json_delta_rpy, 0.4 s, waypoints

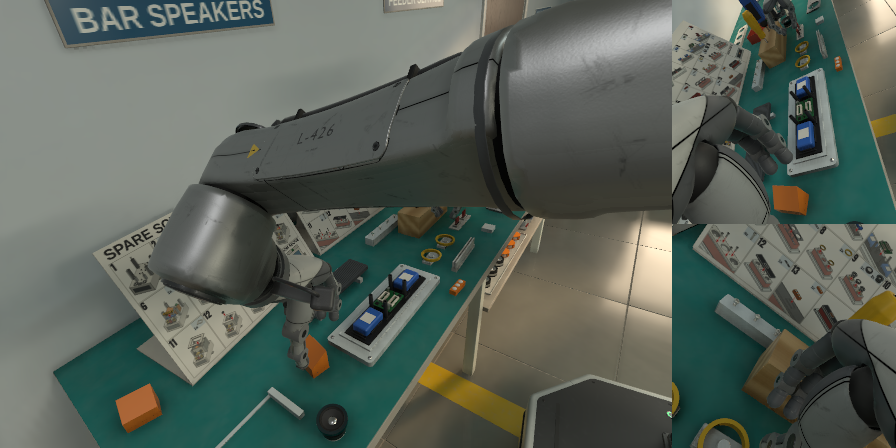R 553 -122 89, 4 -1 -100, 99 -16 4, 21, tips 15 32 135, 26 69 135, 7 69 135, -11 43 71. L 566 486 218, 0 0 -100, -20 98 0, 66, tips 12 -10 134, 26 -92 135, 7 -92 135, -11 -44 71. Base. Camera 347 744 565, 48 -73 -49, -86 -49 -11

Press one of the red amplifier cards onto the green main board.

{"right": {"position": {"x": -11.0, "y": -76.3, "z": -6.3}, "rotation": {"roll": -0.2, "pitch": 0.2, "yaw": -0.1}, "thumb": {"thumb_x": -0.2, "thumb_y": -0.3, "thumb_z": 0.0}, "middle": {"middle_x": 0.0, "middle_y": -0.1, "middle_z": 0.0}, "ring": {"ring_x": 0.0, "ring_y": 0.5, "ring_z": -0.5}}, "left": {"position": {"x": -0.1, "y": 0.0, "z": 0.4}, "rotation": {"roll": 0.1, "pitch": 0.0, "yaw": 0.0}, "thumb": {"thumb_x": 0.3, "thumb_y": -0.1, "thumb_z": 0.0}, "index": {"index_x": 0.0, "index_y": 0.4, "index_z": 0.0}, "middle": {"middle_x": 0.0, "middle_y": -0.2, "middle_z": 0.0}, "ring": {"ring_x": 0.0, "ring_y": 0.0, "ring_z": 0.1}}, "base": {"forward": 0.0, "left": -0.1, "turn_left": 0.0}}
